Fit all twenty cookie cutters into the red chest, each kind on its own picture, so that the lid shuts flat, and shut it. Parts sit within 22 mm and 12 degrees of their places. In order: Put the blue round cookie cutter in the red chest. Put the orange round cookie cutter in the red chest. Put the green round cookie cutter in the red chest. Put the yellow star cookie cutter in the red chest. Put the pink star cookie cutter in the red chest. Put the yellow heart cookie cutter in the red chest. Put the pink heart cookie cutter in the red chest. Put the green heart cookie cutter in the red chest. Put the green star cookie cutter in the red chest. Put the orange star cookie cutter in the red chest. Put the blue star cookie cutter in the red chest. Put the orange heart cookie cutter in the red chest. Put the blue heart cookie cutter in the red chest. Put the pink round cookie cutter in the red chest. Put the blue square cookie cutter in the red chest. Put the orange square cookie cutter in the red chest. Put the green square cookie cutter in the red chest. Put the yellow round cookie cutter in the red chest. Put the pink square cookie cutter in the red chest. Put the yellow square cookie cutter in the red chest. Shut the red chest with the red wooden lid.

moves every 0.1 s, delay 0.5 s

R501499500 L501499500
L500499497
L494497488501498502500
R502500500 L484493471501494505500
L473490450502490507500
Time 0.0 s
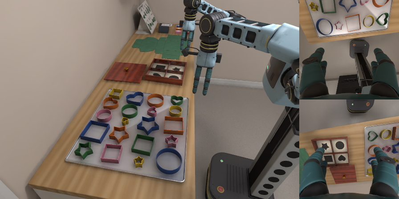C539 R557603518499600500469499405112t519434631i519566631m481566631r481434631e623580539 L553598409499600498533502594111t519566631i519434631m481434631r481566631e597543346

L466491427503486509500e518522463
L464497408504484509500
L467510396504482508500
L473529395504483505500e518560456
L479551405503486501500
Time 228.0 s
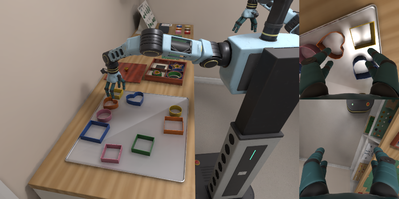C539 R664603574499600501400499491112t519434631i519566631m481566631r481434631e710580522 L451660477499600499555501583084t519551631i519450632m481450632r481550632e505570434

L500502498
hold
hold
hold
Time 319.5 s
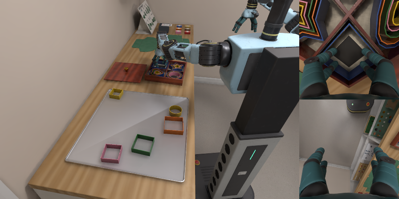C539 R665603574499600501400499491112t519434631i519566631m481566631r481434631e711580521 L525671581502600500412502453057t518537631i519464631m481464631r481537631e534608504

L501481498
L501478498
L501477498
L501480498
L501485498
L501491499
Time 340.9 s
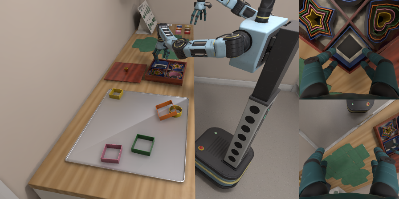C539 R597603628499600500429499430112t519434631i519566631m481566631r481434631e666580617 L525658580502600500412502453059t518538631i519462631m481462631r481538631e550608508

hold
L501500499
hold
hold
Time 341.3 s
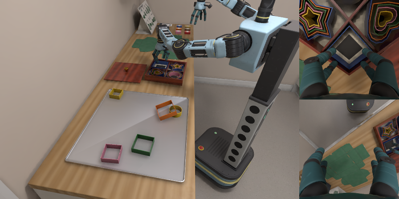C539 R597603628499600500429499430112t519434631i519566631m481566631r481434631e666580617 L525660580502600500412502453059t518538631i519462631m481462631r481538631e550609508

hold
L501499498
L501499497
hold
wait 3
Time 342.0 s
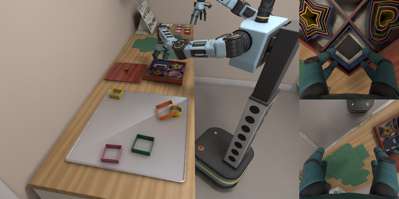C539 R597603628499600500429499430112t519434631i519566631m481566631r481434631e666580617 L525660580502600500412502453059t518538631i519462631m481462631r481538631e550609508

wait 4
L501497497
L501495495
L501489489501501500500
L500485481501501499500t500501500i500499500m500499500r500502500
L500485469501502498500
L500488459500503497500t500504500i500496500m500496500r500504500
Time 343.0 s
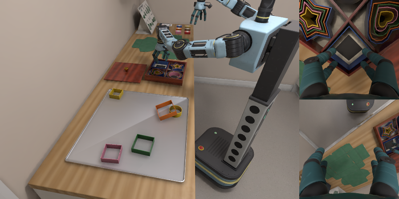C539 R597603628499600500429499430112t519434631i519566631m481566631r481434631e666580617 L525660580502600500412502453059t518538631i519462631m481462631r481538631e550609507

L500491449500504496500
L499495442500504496500t500505500i500495500m500495500r500505500
L498497438501504495500
L497499437501504495500t500505500i500495500m500495500r500505500
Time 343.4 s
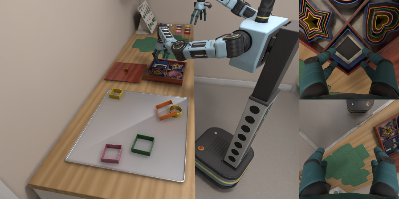C539 R597603628499600500429499430112t519434631i519566631m481566631r481434631e666580617 L525657577502600501412502453059t518538631i519462631m481462631r481538631e547609503

L498500438501504495500
L499501439500504495500t500505500i500495500m500495500r500505500
L499501439500504495500i500496500
L499500439500505495500t500505500i500494500m500495500r500505500
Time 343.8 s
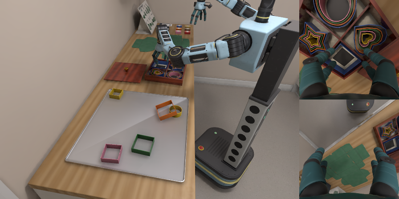C539 R597603628499600500429499430112t519434631i519566631m481566631r481434631e666580617 L525654562505600502410505457067t518542631i519459631m481458631r481542631e542612487

L500500438500505495500i500496500r500504500
L501500437500505495500t500504500i500495500m500494500r500505500
L500500436501504495500r500504500
L499498437501504495500t500505500i500495500m500495500r500505500
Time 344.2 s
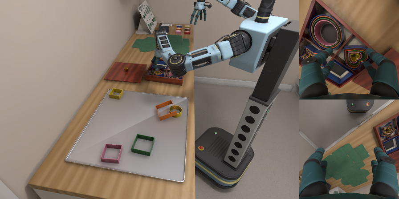C539 R597603628499600500429499430112t519434631i519566631m481566631r481434631e666580617 L524654541510599504408510461077t518547631i519454631m481454631r481546631e539612466

L499498438501504495500r500504500
L499499439500504496500t500505500i500494500m500495500r500505500
L499499439501504496500r500504500
L500499439501504496500t500504500i500495500m500495500r500505500
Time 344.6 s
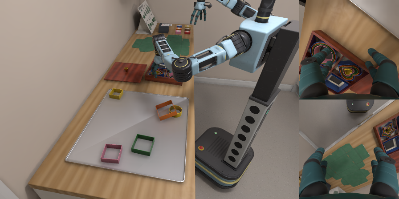C539 R597603628499600500429499430112t519434631i519566631m481566631r481434631e666580617 L523654520515599504407515467087t518552631i519449631m481449631r481551631e542607446

L500499439501504496500e525460479
L500498438501504496500t500503500i500497500m500496500r500504500
L499498438501504496500m500498500r500502500
L499499439500504496500
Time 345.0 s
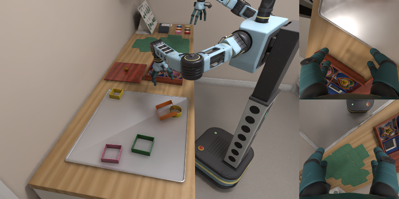C539 R597603627499600500429499430112t519434631i519566631m481566631r481434631e666580617 L523654499520598505406521471098t518558631i519443631m481443631r481557631e549592429

L499501444500504496500
L500503449500504496500
L500508458500503497500
L500514467500503498500
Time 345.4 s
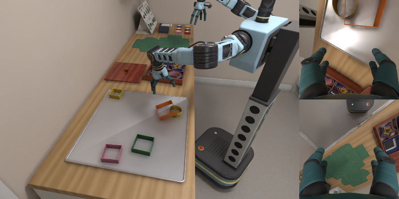C539 R597603628499600500429499430112t519434631i519566631m481566631r481434631e666580617 L523654478525597505406526477107t518562631i519438631m481438631r481562631e558576421

L501518479
L501518488
L501513495
L502508498
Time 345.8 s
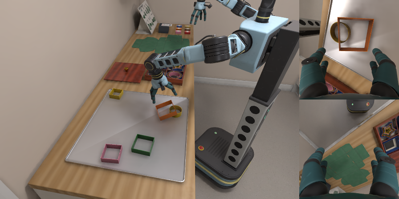C539 R597603628499600500429499430112t519434631i519566631m481566631r481434631e666580617 L522655458530595505407530481110t518563631i519437631m481437631r481563631e565569417

L502504500500500500500
L502501500
hold
hold
